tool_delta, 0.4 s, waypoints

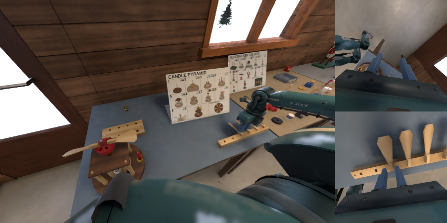R 398 474 365, 4 100 -5, 94 -2 34, 22. L -543 263 36, 1 100 0, -73 0 68, 51. Base. Head -20 43. Camera 548, 0 69 73, 100 0 0

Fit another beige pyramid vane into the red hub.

R499500530500500501500 L500500500 B500500500 E499500
